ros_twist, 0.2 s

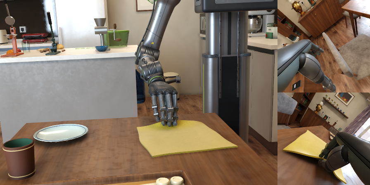R 510 -374 30, 43 6 -90, 89 14 44, 3, tips 18 40 148, 25 61 150, 5 61 149, -15 62 145, -33 65 130. L 728 266 197, 0 0 -100, -100 0 0, 114, tips 18 13 147, 25 -124 148, 5 -124 149, -15 -125 145, -33 -123 122. Camera 1608 -524 368, -98 4 -21, 5 100 -4

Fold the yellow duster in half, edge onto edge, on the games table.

right_twist: {linear: {x: -0.003, y: -0.001, z: -0.002}, angular: {x: 0.00, y: 0.00, z: 0.00}}
right_gripper: {position: 0.000}
right_thumb: {thumb_x: 0.002, thumb_y: 0.017, thumb_z: 0.001}
right_index: {index_x: 0.000, index_y: -0.009, index_z: 0.001}
right_middle: {middle_x: 0.000, middle_y: -0.015, middle_z: 0.000}
right_ring: {ring_x: 0.000, ring_y: -0.008, ring_z: 0.000}
right_little: {little_x: 0.005, little_y: -0.009, little_z: 0.000}
left_twist: {linear: {x: 0.000, y: 0.000, z: 0.000}, angular: {x: 0.00, y: 0.00, z: 0.00}}
left_gripper: {position: 0.114}
left_thumb: {thumb_x: 0.000, thumb_y: 0.000, thumb_z: 0.000}
left_index: {index_x: 0.000, index_y: 0.000, index_z: 0.000}
left_middle: {middle_x: 0.000, middle_y: 0.000, middle_z: 0.000}
left_ring: {ring_x: 0.000, ring_y: 0.000, ring_z: 0.000}
left_little: {little_x: 0.000, little_y: 0.000, little_z: 0.000}
